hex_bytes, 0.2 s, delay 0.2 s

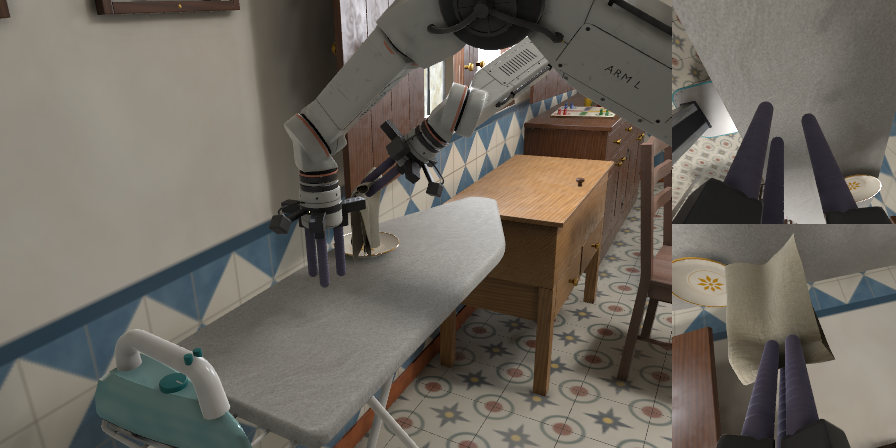R 49 323 1110, -69 65 32, -6 38 -92, 11. L -44 408 889, 0 100 0, -82 0 57, 40. Camera 1411, -2 34 94, 100 7 0

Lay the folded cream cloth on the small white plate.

7B564592F7B67ED7C4F44801800800800800800A6C
